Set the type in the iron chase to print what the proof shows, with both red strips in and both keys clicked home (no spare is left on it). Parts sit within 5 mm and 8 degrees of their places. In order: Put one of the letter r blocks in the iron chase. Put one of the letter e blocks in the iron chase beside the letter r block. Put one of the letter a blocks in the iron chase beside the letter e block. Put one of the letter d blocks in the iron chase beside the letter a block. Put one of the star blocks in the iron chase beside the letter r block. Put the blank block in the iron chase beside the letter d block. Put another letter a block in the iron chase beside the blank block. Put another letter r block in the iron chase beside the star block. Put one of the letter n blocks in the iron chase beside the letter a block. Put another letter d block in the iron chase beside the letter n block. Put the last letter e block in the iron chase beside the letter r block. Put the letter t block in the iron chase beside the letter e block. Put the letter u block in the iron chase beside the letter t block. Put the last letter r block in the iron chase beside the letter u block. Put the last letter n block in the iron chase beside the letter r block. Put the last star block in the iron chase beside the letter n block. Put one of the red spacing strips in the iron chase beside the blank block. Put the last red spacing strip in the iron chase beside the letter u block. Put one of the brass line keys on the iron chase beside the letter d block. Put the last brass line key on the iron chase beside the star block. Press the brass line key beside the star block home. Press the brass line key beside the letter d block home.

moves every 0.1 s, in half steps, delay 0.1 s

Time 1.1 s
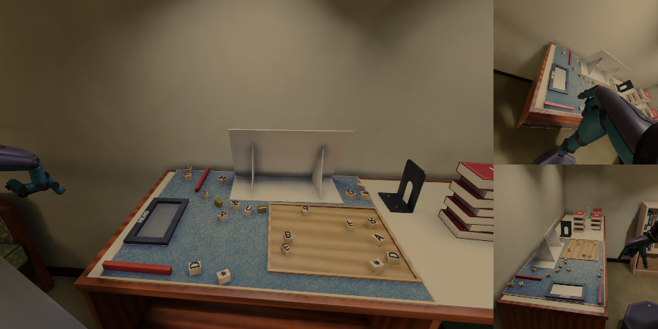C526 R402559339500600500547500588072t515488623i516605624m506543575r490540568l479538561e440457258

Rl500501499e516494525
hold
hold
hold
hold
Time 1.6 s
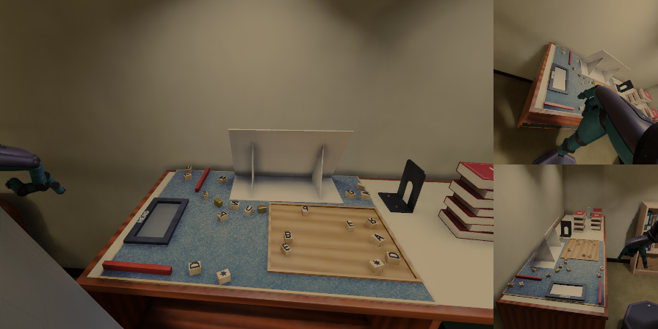C526 R402559340500600500547500588072t515488623i516605624m506543574r490540566l479539560e442456261

B502501503
B509503513
B519508528
B530513544
B538517556
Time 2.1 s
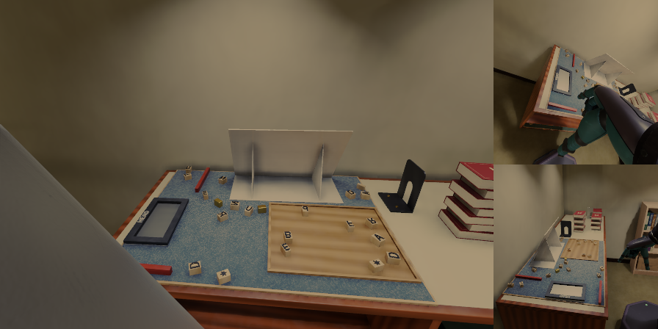C526 R397559339500600500542500591072t515488623i516605624m506543574r490540566l479539560e441456264

B543519564
B545521567
B544520566
B540518560
B533515549
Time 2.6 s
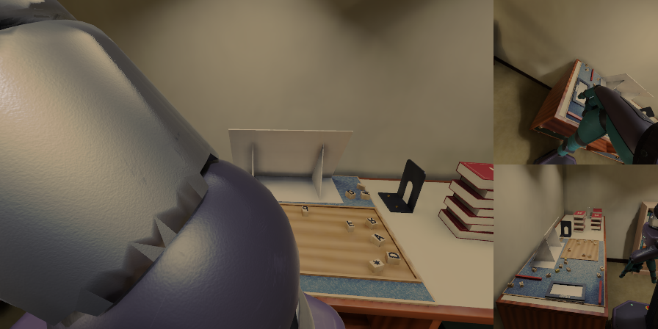C526 R373559341500600500519500598072t515488623i516605624m506543574r490540566l479539560e435456277

B523511535
B512505520
hold
hold
hold
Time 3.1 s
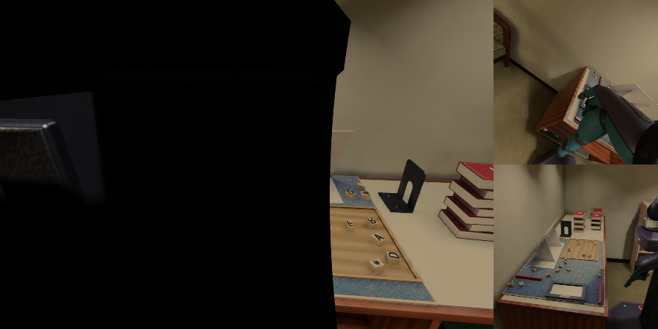C526 R364559339500600500510500599072t515488623i516605624m506543574r490540566l479539560e431456282

R501502502
hold
hold
hold
R522486515500504500500t500505501i500495501
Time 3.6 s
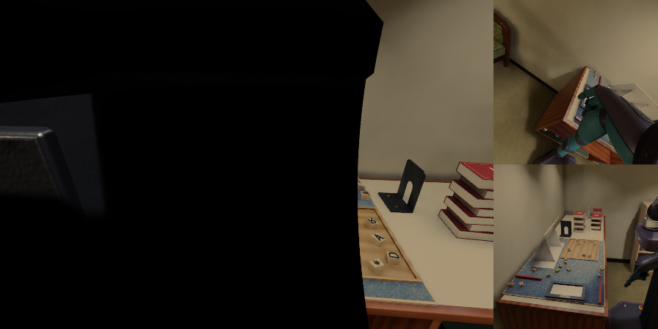C526 R364559339500600500510500599072t515488623i516605624m506543574r490540566l479539560e430456282

R541474533500510500500t500512501i500489501
R570460559499516498500t500512501i500487501
R594452577499522498500t500513500i500487500
R610448591499526498500t500512500i500487500
R616446596499528498500t500513500i500487500
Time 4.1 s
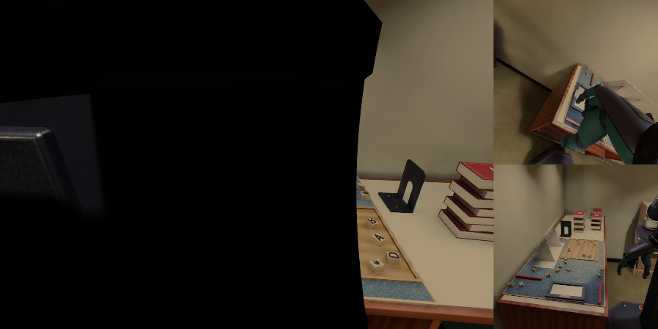C526 R376553350501600499520500598048t515503624i516589625m506543574r490540566l479539560e436452285

R618444600499528498500t500513500i500489500
R619444599499528498500t500512500i500490500m500500499r500500499l500500499
R619444599499528498500t500502500i500497500m501500500r500500499l501500500
R619444599499528498500t500501500m500500501r501500500
R618444597497528499500t501512498i501486498m500500499r500500499l500500499
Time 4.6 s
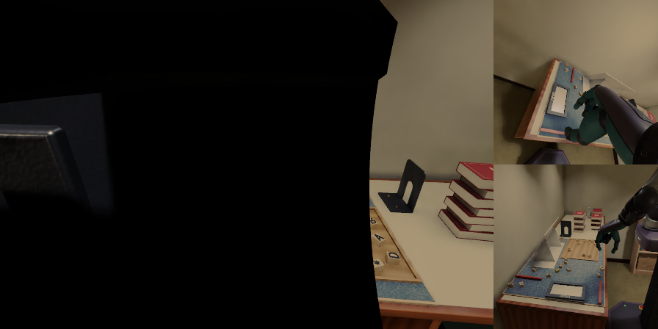C526 R401541371501600498540501592027t515517624i516575625m506543574r490540566l479539559e447445292

R618444597497530499500t500501500i499500500m499500500r500500501l500500501
R618444597499528498500
R619444599499528498500i499508501m500500501r500500501l500500501
R619444599499528498500
R621444598499530498500
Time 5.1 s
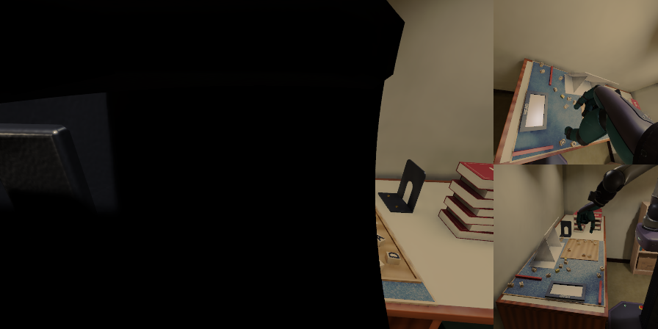C526 R427529393501600496559503581026t515518624i515575625m506543574r490540567l479539560e453443299

R618446597499528498500
R618446597499528498500
R620444596499528498500
R620444596497528499500
R620444596498528501500
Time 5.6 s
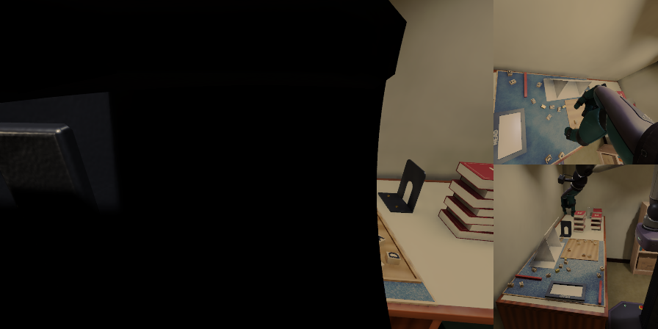C526 R452517415501600494575503566026t515518624i515576625m506543574r490540567l478539560e454446311

R618444597500528500500
R617446595500528500500
R614448590499526498500
R598458577498522501500
R577472559500518500500
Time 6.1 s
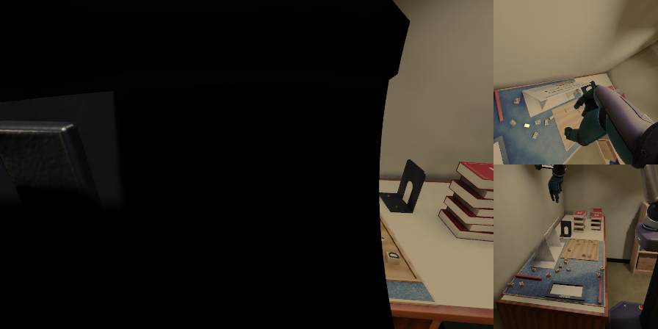C526 R477506436500600492587504549026t515518624i515576625m506543574r490540567l478539560e457456332

R548484533500512500500
R523492514
hold
hold
hold
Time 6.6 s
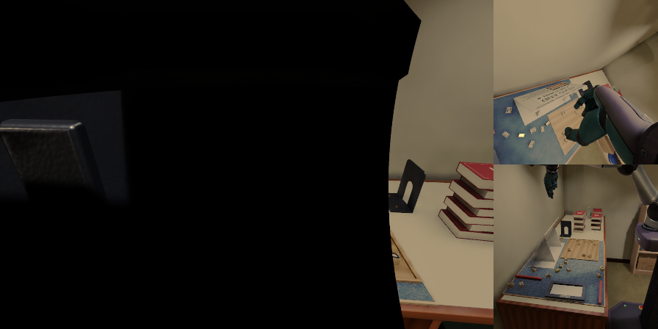C526 R485503442499600492590504543026t515518624i515576625m506543574r490540567l478539560e462463344

hold
hold
hold
R504498495
hold
R504496495
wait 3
R501514490500498500500
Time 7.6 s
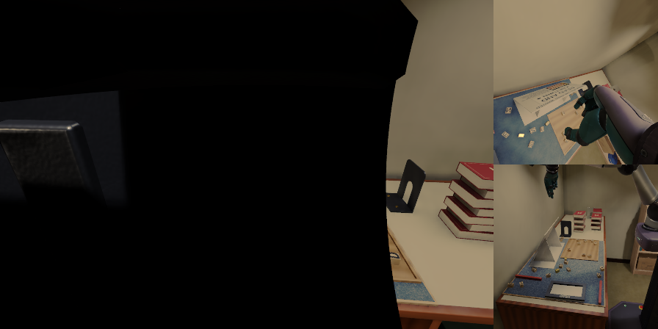C526 R485503442499600492590504543026t515518624i515576625m506543574r490540567l478539560e462463343

R499532484
R496558476503496501500
R496576472504496499500
R495584470504494499500
R496578472
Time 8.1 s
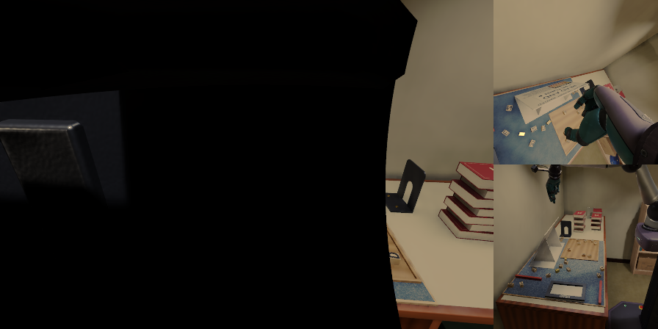C526 R484511439499600493589504545026t515518624i515576625m506543574r490540567l478539560e459460339

R499552479
hold
hold
hold
hold
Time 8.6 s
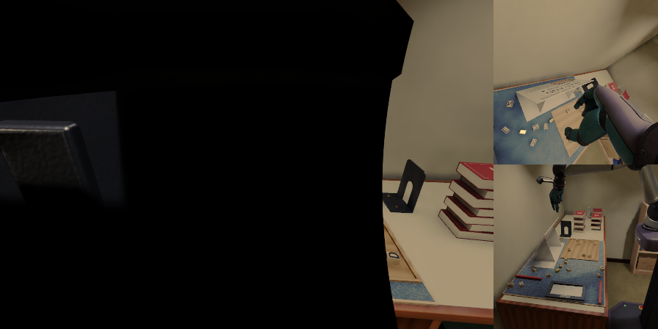C526 R483522436500600494588503547026t515518624i515576625m506543574r490540567l478539560e457458335

R502502496
R502512496e496516501
R502528496e496532501
R501546497e497546502
R502558499e498552504
R503558498e499552503
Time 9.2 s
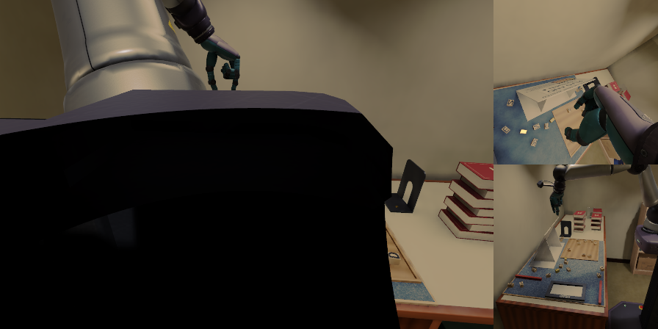C526 R483528436500600494588503547026t515518624i515576625m506543574r490540567l478539560e456462335

R503552498e498552501
R502548496e500550500
R502546496e500550500
R502548496e500550500
R503546498e500550500
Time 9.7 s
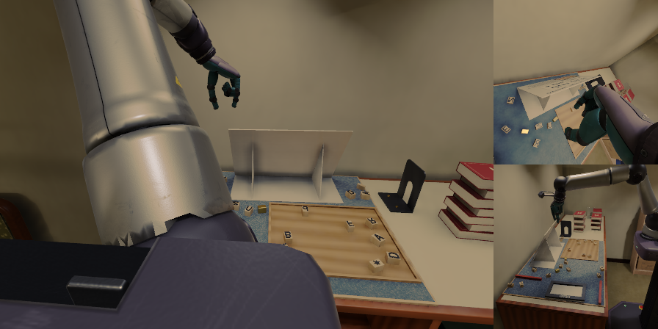C526 R483540436500600494588503547026t515518624i515576625m506543574r490540567l478539560e456473335

R503546498e500550500
R502546499e500550500
R501546497e500550500
R501540497e500550500
R502528496e502544499
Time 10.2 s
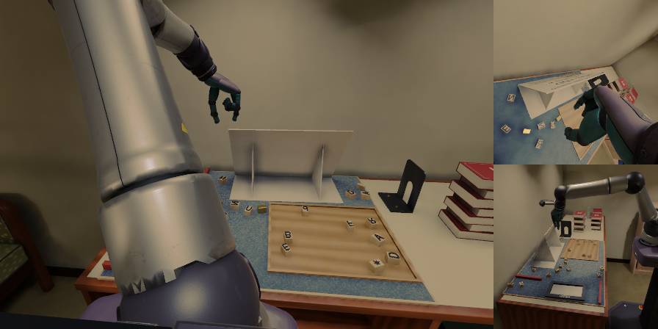C526 R483550436500600494588503547026t515518624i515576625m506543574r490540567l478539560e456483335

hold
hold
hold
hold
R499526491501498502500
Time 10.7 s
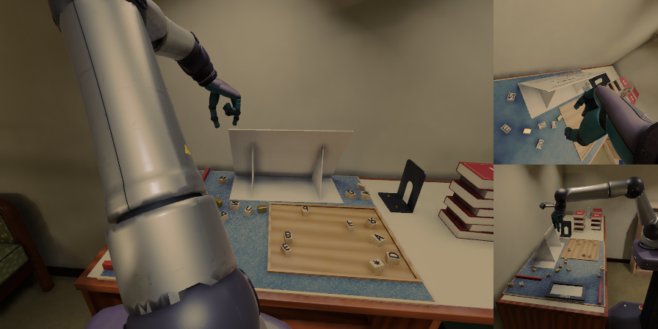C526 R483553436500600494588503547026t515518624i515576625m506543574r490540567l478539560e456489335

R495556482503496501500
R492592469503494501500
R491618461504492499500
R490638456504490499500
R490646452504490499500
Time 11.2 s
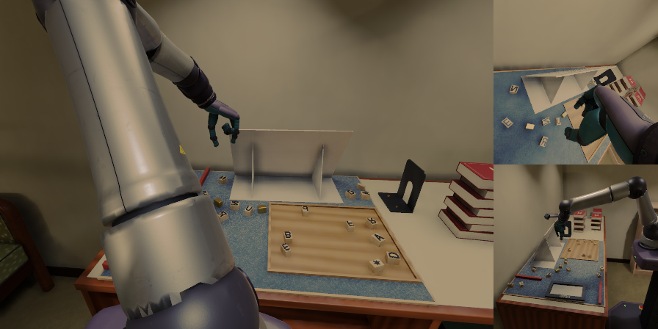C526 R482569431500600495586502550026t515518624i515576625m506543574r490540567l478539560e454488333

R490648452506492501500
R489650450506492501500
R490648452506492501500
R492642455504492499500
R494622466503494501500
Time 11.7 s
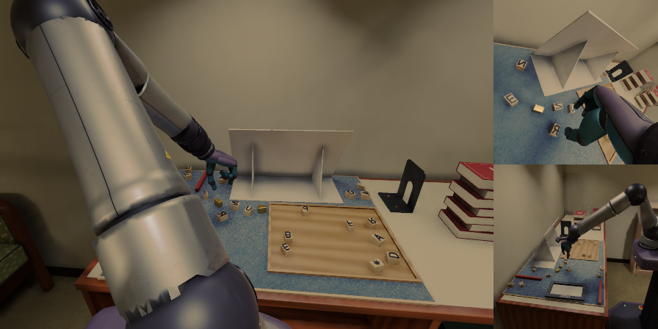C526 R479602421500600499583501556026t515518624i515576625m506543574r490540567l478539560e445495335

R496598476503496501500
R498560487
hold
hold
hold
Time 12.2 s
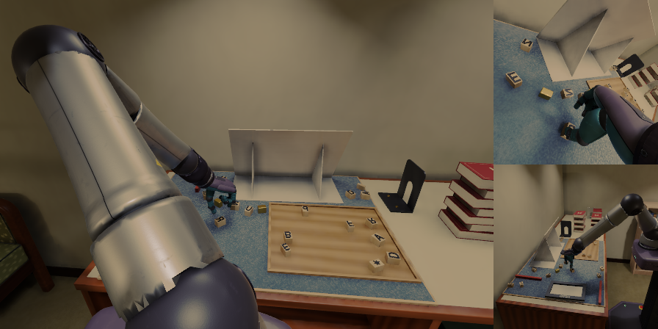C526 R478618418500600500582500558026t515518624i515576625m506543574r490540567l478539560e438505339

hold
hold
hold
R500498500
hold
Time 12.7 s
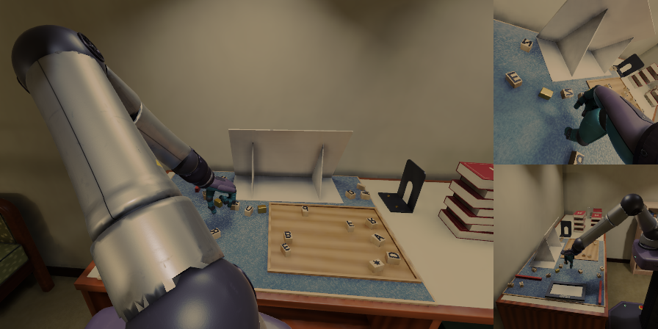C526 R478618418500600500582500558026t515518624i515576625m506543574r490540567l478539560e438505339

hold
hold
R500482481
R495468460
R487468422500502500500
R482484395500504500500
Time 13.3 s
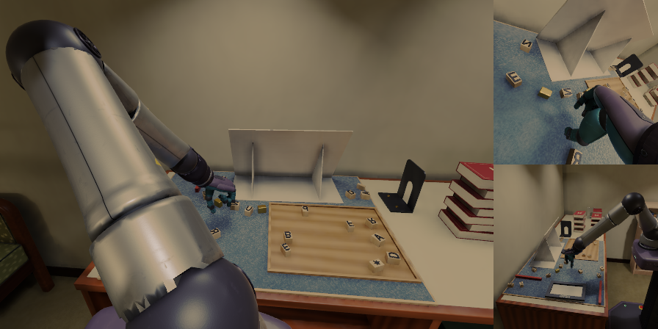C526 R478616416500600500582500558026t515518624i515576625m506543574r490540567l478539560e437502336

R481510398
R486528421498504501500
R494528454
hold
hold
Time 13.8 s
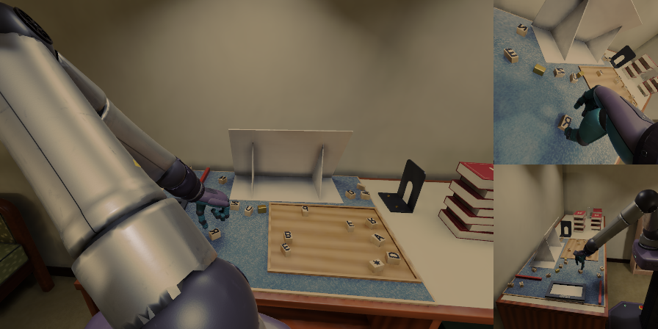C526 R474617398500600500583500556026t515518624i515576625m506543574r490540567l478539560e431500325

hold
hold
R502516499
R502532499
R501542497500498500500
R501540497
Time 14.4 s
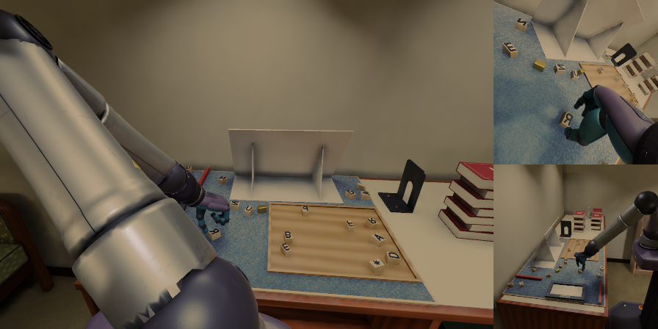C526 R474620397500600500583501556026t515518624i515576625m506543574r490540567l478539560e430502327

R501528497
hold
hold
hold
hold
Rt500506500i500495500
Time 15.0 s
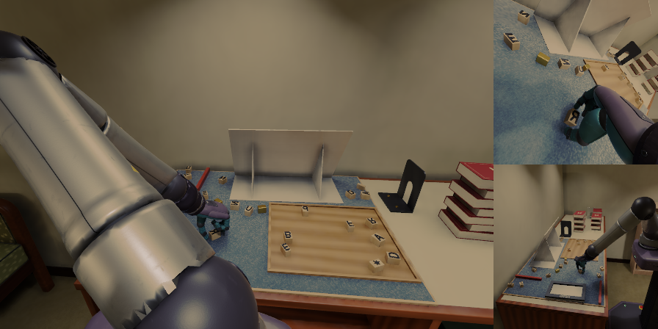C526 R474626397500600500583501556026t515518624i515576625m506543574r490540567l478539560e427506329

R502500499
Rt500506500i500495500
Rt500505500i500494500
Rt500504500
Rt500504500i500494500
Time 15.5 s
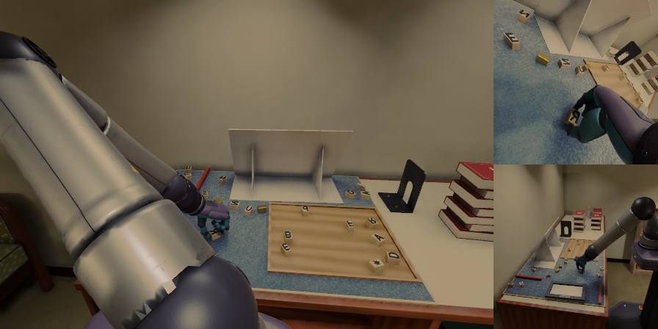C526 R474626397500600500583501556016t515525624i515569626m506543574r490540567l478539560e427506329

Rt500501499i500497499
R502494496t500506498i501493498m500500499r500500498l500500499
R502470496t501511497i502488497m500500497r500500497l501500497
R502442499502498499500t501514497i502488497
R493426504502494499500t501513497i501488497m500500497r500500497l501501497
R482426512500482500500m500500497r500500497l501500497
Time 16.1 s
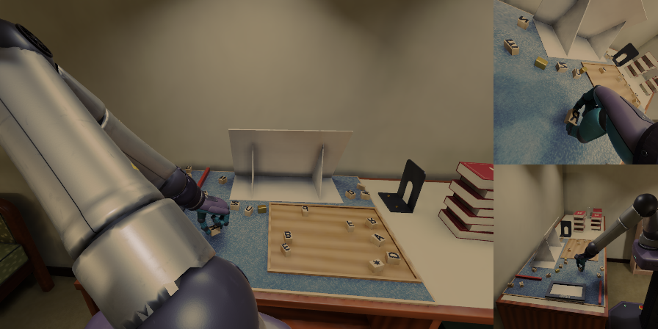C526 R474620397500600500582500557013t515526624i516566625m506543572r490540564l479539557e428503327

R455432534500458500500m500500497r500500497
R429438556500430500500m500500497r500500497l500500498
R408448572500408500500
R403458578500396500500m500500497r500501497l500500498
R409468574500396500500
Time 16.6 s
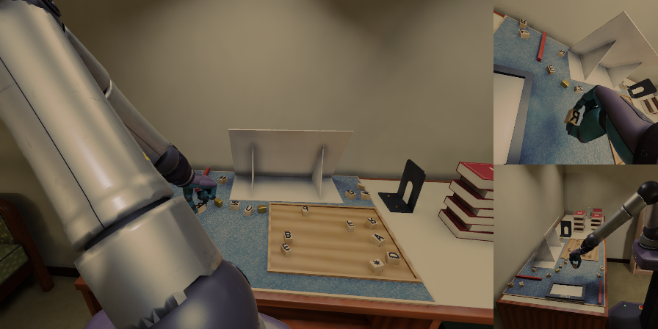C526 R461607407500600499550500586013t515527624i515566625m506543567r490540560l479540554e437492322

R418476568501400502500m500500497r500501498l500501498
R427484560501406502500
R432490554501412504500m500501498r499501499e660504584
R439494549501414504500e668526589
R440500547501414504500m500501499r499501499l500501499
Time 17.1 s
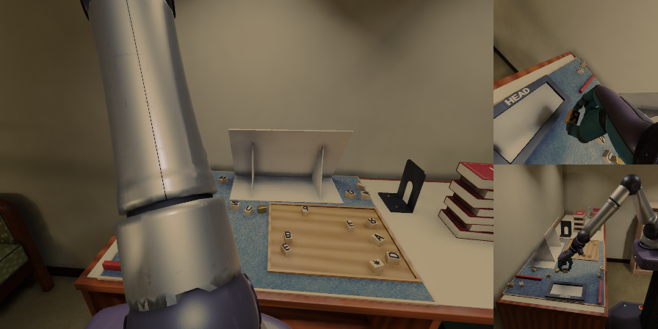C526 R443604421502600499481502598014t515527624i515566625m506544564r490541557l478541552e465486336

R441504546502410503500e674584594
R440510544501404504500e667622599
R439516542501398504500r500502499e646658598
R441524538499394506500e603678592
R447532532499394506500
